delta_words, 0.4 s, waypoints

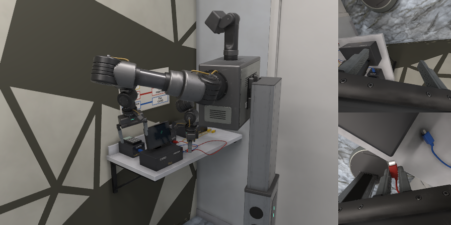R 101 722 1762, -5 100 5, -1 -5 100, 16. L -178 518 1446, 7 97 23, -91 15 -39, 110. Base. Camera 784, -1 27 96, 100 3 0

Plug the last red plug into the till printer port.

R left 22 up 6 near 39 tipnear 2 cw 27 close 9 L right 0 B500500500
